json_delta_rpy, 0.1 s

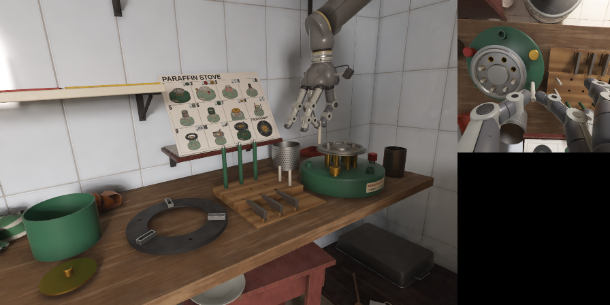R 673 95 230, 0 0 -100, -35 94 0, 5, tips 0 -16 175, 30 95 176, 0 12 178, -30 103 173. Base. Camera -77 487 355, 96 -12 -25, -14 -99 -6

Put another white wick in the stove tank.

{"arm": {"position": {"x": 0.2, "y": -11.6, "z": -1.8}, "grip": 0.00}}
